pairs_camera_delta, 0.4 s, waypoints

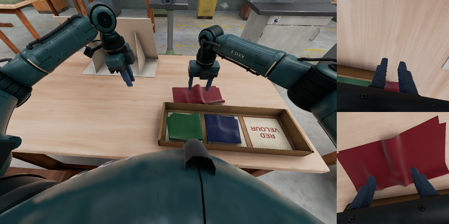R 136 -110 572, 0 61 79, 100 3 -2, 66. L -149 -122 499, 13 62 78, 9 -79 61, 21. Base. Head 10 52. Camera 441, 0 -62 -79

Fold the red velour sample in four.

R: position x=+1 y=-15 z=-21 rotation rx=-0.1 ry=+0.0 rz=+0.0 | L: position x=+0 y=+0 z=+0 | base forward=+0 left=+0 turn_left=+0.0 | head pan=-0.1 tilt=+0.0
